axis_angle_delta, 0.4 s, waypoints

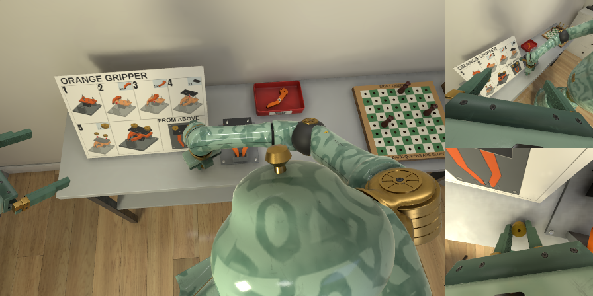R 431 -34 16, 1 0 -100, 4 -100 0, 28. L 423 267 466, 27 -77 -57, -96 -24 -13, 110. Base. Camera 97 67 993, 34 -17 -93, -47 -88 -1

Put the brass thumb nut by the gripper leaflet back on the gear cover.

right position: 2.2 -3.8 8.3; rotation: -0.03 0.05 1.00 4.8; gripper: 1.8
left position: 0.0 0.0 0.0
base: 0.0 0.0 0.0
